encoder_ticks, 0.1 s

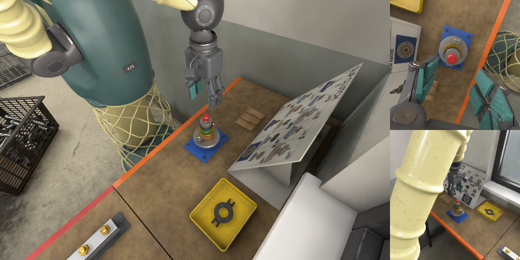R joints 152 6 37 115 -28 -49 -41, 590 35 225, 0 0 -100, -100 -3 0, 64. Torso joints 611. Base. Camera 874 -261 588, -47 40 -79, 71 70 -7
3783,2117,2471,3355,1733,1489,1587,64,611,0,0,2048

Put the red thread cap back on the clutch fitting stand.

3803,2110,2495,3355,1752,1471,1599,70,611,0,0,2048
